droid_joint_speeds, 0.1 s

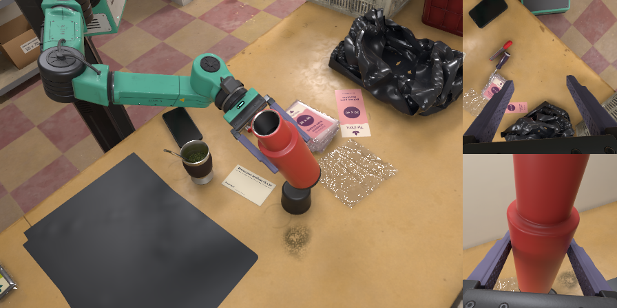R joints 80 86 -97 92 10 -51 -60, 558 -610 268, 64 -69 -34, -76 -53 -37, 73. L joints 113 -5 -70 63 104 -115 75, 445 -79 393, 0 0 -100, 0 100 0, 80. Torso joints 720. Camera 517 -1057 856, -9 61 -79, 99 -1 -12

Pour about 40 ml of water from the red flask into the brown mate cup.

[-0.25, 0.40, -0.08, 0.89, -0.47, -0.28, 1.06, 0.22, 0.00, 0.00, 0.00, 0.01, 0.00, 0.00, 0.00, 0.00, 0.000]
